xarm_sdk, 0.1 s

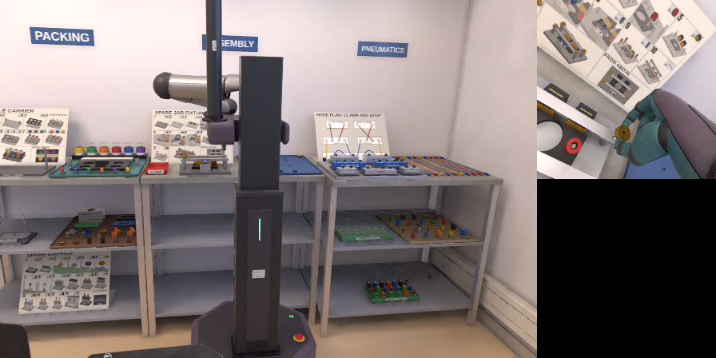R 498 98 110, 0 0 -100, 100 3 0, 10, tips 14 29 124, 15 64 125, 7 45 63, -10 43 56, -22 42 51. Base. Camera -1489 189 472, 96 -15 -25, -15 -99 3
arm.set_servo_cartesian([498.4, 97.8, 110.2, -179.8, -0.2, 92.0])
arm.set_gripper_position(91)
arm.move_thumb(14.2, 29.4, 123.9)
arm.move_index(15.0, 64.5, 125.2)
arm.move_middle(6.7, 44.9, 62.8)
arm.move_ring(-9.9, 43.1, 55.7)
arm.move_little(-21.9, 41.9, 50.9)
base.move(0.0, 0.0, 0.0)

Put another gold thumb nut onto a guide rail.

arm.set_servo_cartesian([497.8, 95.8, 108.5, -179.8, -0.2, 92.0])
arm.set_gripper_position(0)
arm.move_thumb(16.1, 40.7, 120.4)
arm.move_index(16.8, 52.5, 121.9)
arm.move_middle(6.7, 44.7, 63.2)
arm.move_ring(-9.9, 42.5, 56.0)
arm.move_little(-21.4, 41.7, 51.0)
base.move(0.1, 0.0, 0.0)
